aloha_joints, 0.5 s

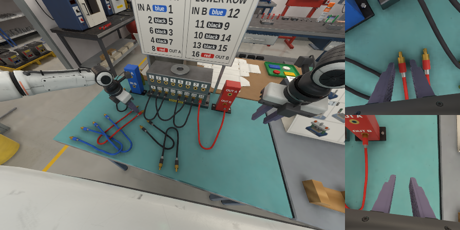R joints 84 60 -78 119 75 -93 73, 464 -276 1009, 27 -8 -96, -28 -96 0, 30. L joints 86 57 -105 92 85 -56 9, 538 311 866, 24 -13 -96, -46 -89 0, 33. Torso joints 404. Base. Head 10 52. Camera 144 13 1366, 61 11 -79, 17 -98 0
[1.502, 0.999, -1.836, 1.600, 1.483, -0.979, 0.149, 0.26, 1.467, 1.042, -1.354, 2.075, 1.305, -1.631, 1.280, 0.24, 0.404, 0.000, 0.000, 0.000, 0.176, 0.906]

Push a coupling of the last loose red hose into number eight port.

[1.497, 0.996, -1.837, 1.597, 1.479, -0.974, 0.151, 0.00, 1.467, 1.042, -1.354, 2.074, 1.305, -1.631, 1.280, 0.24, 0.404, 0.000, 0.000, 0.000, 0.175, 0.905]
